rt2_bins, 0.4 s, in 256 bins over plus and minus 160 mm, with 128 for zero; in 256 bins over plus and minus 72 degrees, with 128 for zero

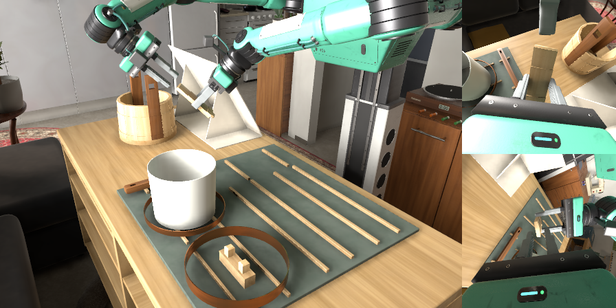R 645 -194 269, -61 41 -68, -49 48 73, 24. L 589 -147 205, 48 -49 -72, -71 -70 0, 41. Base. Camera 1166 650 541, -59 -67 -45, -75 66 0

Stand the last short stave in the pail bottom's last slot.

0 116 137 112 128 127 127 199 128 128 128 128 128 128 183 128 128 128
